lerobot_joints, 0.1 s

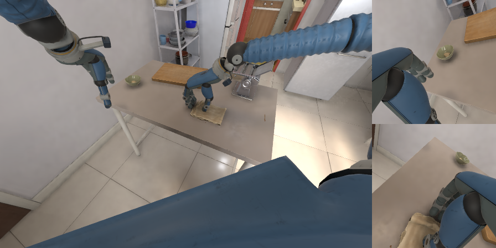R joints 116 59 53 115 -90 -36 9, 616 -267 33, -2 -2 -100, 71 71 -3, 52, tips 26 35 198, 37 113 200, 7 113 200, -22 114 194. L joints 154 -16 4 110 30 -6 -14, 697 135 167, 0 0 -100, -100 0 0, 154, tips 26 17 196, 37 -167 198, 7 -168 200, -22 -169 194. Torso joints 101. Camera 94 -28 523, 63 -21 -75, -32 -95 0
{"right_j1.pos": 115.9, "right_j2.pos": 59.5, "right_j3.pos": 52.9, "right_j4.pos": 115.2, "right_j5.pos": -90.4, "right_j6.pos": -36.3, "right_j7.pos": 9.4, "right_grip.pos": 34, "right_thumb_x.pos": 26.2, "right_thumb_y.pos": 34.8, "right_thumb_z.pos": 198.4, "right_index_x.pos": 36.7, "right_index_y.pos": 113.1, "right_index_z.pos": 199.7, "right_middle_x.pos": 7.0, "right_middle_y.pos": 113.0, "right_middle_z.pos": 199.7, "right_ring_x.pos": -22.1, "right_ring_y.pos": 113.6, "right_ring_z.pos": 193.7, "left_j1.pos": 154.0, "left_j2.pos": -16.0, "left_j3.pos": 4.4, "left_j4.pos": 110.1, "left_j5.pos": 30.2, "left_j6.pos": -6.4, "left_j7.pos": -13.8, "left_grip.pos": 100, "left_thumb_x.pos": 26.4, "left_thumb_y.pos": 17.3, "left_thumb_z.pos": 196.4, "left_index_x.pos": 37.1, "left_index_y.pos": -167.1, "left_index_z.pos": 198.5, "left_middle_x.pos": 7.1, "left_middle_y.pos": -167.7, "left_middle_z.pos": 199.6, "left_ring_x.pos": -22.1, "left_ring_y.pos": -168.5, "left_ring_z.pos": 193.7, "t1.pos": 101.3}

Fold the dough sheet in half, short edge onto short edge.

{"right_j1.pos": 116.4, "right_j2.pos": 60.8, "right_j3.pos": 54.2, "right_j4.pos": 115.5, "right_j5.pos": -89.1, "right_j6.pos": -37.0, "right_j7.pos": 8.0, "right_grip.pos": 33, "right_thumb_x.pos": 26.0, "right_thumb_y.pos": 36.7, "right_thumb_z.pos": 198.4, "right_index_x.pos": 36.8, "right_index_y.pos": 113.2, "right_index_z.pos": 199.6, "right_middle_x.pos": 7.1, "right_middle_y.pos": 113.1, "right_middle_z.pos": 199.7, "right_ring_x.pos": -22.1, "right_ring_y.pos": 113.7, "right_ring_z.pos": 193.6, "left_j1.pos": 154.1, "left_j2.pos": -16.0, "left_j3.pos": 4.4, "left_j4.pos": 110.2, "left_j5.pos": 30.2, "left_j6.pos": -6.5, "left_j7.pos": -13.8, "left_grip.pos": 100, "left_thumb_x.pos": 26.4, "left_thumb_y.pos": 17.3, "left_thumb_z.pos": 196.4, "left_index_x.pos": 37.1, "left_index_y.pos": -167.1, "left_index_z.pos": 198.5, "left_middle_x.pos": 7.1, "left_middle_y.pos": -167.7, "left_middle_z.pos": 199.6, "left_ring_x.pos": -22.1, "left_ring_y.pos": -168.5, "left_ring_z.pos": 193.7, "t1.pos": 100.7}
